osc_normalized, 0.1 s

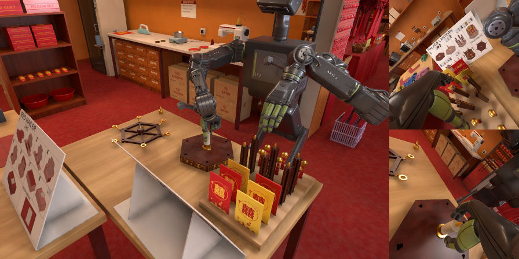R 470 -52 72, 0 0 -100, -89 -46 0, 45, tips 15 17 124, 24 77 125, 6 77 125, -10 40 66, -22 39 60. L 459 219 239, 0 0 -100, -100 0 0, 96, tips 15 12 123, 21 -106 124, 4 -106 125, -13 -107 122, -28 -104 102. Base. Camera 1169 531 626, -63 -59 -50, -68 73 0

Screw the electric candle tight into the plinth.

[-0.002, 0.004, -0.001, 0.002, 0.006, 0.018, 0.26, 0.000, 0.051, 0.000, 0.000, -0.044, 0.000, 0.000, -0.050, 0.000, 0.000, 0.000, 0.000, 0.000, 0.000, 0.000, 0.000, 0.000, 0.000, 0.000, 0.000, 0.000, -1.00, 0.000, 0.000, 0.000, 0.000, 0.000, 0.000, 0.000, 0.000, 0.000, 0.000, 0.000, 0.000, 0.000, 0.000, 0.000, 0.000, 0.000, 0.000]
